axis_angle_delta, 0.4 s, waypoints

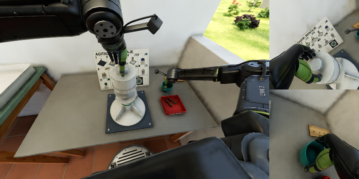R 510 -399 44, -1 0 -100, 71 -71 0, 78, tips 15 1 126, 21 95 127, 4 93 125, -13 93 122, -27 94 107. L 411 -52 358, 0 0 -100, -99 17 0, 61, tips 15 -9 124, 22 -85 126, 4 -85 126, -12 -85 122, -28 -87 109. Camera 97 -22 584, 62 -16 -77, -25 -97 0

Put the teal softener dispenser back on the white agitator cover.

right position: -1.5 5.4 11.8; rotation: 0.02 -0.02 1.00 9.6; gripper: 6.4; thumb: 0.0 3.1 -0.1; index: -0.1 -1.3 0.2; middle: 0.1 -1.6 -0.2; ring: 0.0 0.0 0.0; little: 0.0 0.0 0.0
left position: -1.3 13.9 2.3; rotation: -0.09 -0.93 0.36 0.1; gripper: 6.1; thumb: 0.0 0.0 0.0; index: 0.0 0.0 0.0; middle: 0.0 0.0 0.0; ring: 0.0 0.0 0.0; little: 0.0 0.0 0.0
